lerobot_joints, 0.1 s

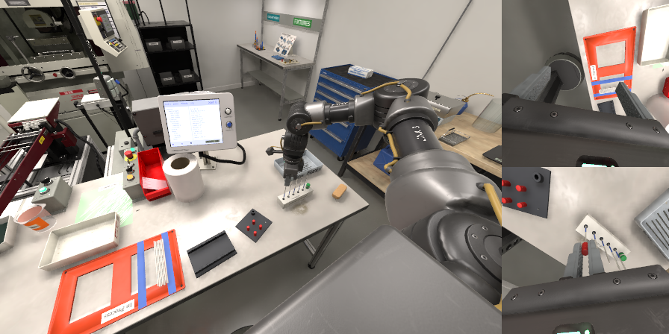R joints 98 56 -117 101 -69 1 -96, 484 -433 156, 0 0 -100, 76 -65 0, 11. L joints 140 55 -135 123 -75 22 -150, 421 402 348, 1 -1 -100, 87 -50 1, 110. Torso joints 919. Base. Camera 121 -43 720, 62 -37 -69, -51 -86 0
{"right_j1.pos": 98.0, "right_j2.pos": 56.3, "right_j3.pos": -116.8, "right_j4.pos": 100.7, "right_j5.pos": -69.2, "right_j6.pos": 0.8, "right_j7.pos": -95.8, "right_grip.pos": 10, "left_j1.pos": 140.4, "left_j2.pos": 55.0, "left_j3.pos": -134.6, "left_j4.pos": 122.7, "left_j5.pos": -74.6, "left_j6.pos": 21.8, "left_j7.pos": -150.0, "left_grip.pos": 100, "t1.pos": 919.5, "forward.pos": 0.0, "left.pos": 0.0, "turn_left.pos": 0.0}

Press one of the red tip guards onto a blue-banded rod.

{"right_j1.pos": 97.2, "right_j2.pos": 56.2, "right_j3.pos": -116.9, "right_j4.pos": 100.4, "right_j5.pos": -68.5, "right_j6.pos": 0.3, "right_j7.pos": -95.9, "right_grip.pos": 0, "left_j1.pos": 140.4, "left_j2.pos": 55.0, "left_j3.pos": -134.6, "left_j4.pos": 122.7, "left_j5.pos": -74.6, "left_j6.pos": 21.8, "left_j7.pos": -150.0, "left_grip.pos": 100, "t1.pos": 919.5, "forward.pos": -0.1, "left.pos": -0.1, "turn_left.pos": 0.0}
